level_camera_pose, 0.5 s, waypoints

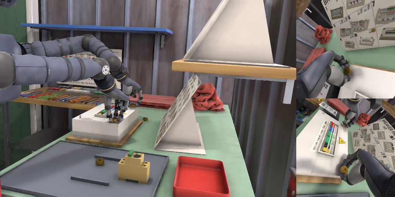R -117 271 950, 1 100 -1, 54 0 84, 18, tips 14 28 124, 24 61 125, 5 63 124, -10 42 56, -22 41 51. L -58 272 1217, -1 100 1, -88 0 -48, 19, tips 14 -29 124, 24 -63 125, 6 -63 125, -11 -43 56, -22 -42 51. Base. Camera 1192, 1 19 98, 100 -5 0
R471568488501600499554500584018t500500500i500500500m500500500r500500500l500500500 L485568554499600501412500452019t500500500i500500500m500500500r500500500l500500500 B500500500

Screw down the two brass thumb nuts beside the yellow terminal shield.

R471568488501600500598499521003t503515496i499494498m500495498l501499500 L486568554499600500404499529004t501486497i499508498m500503499l501501500
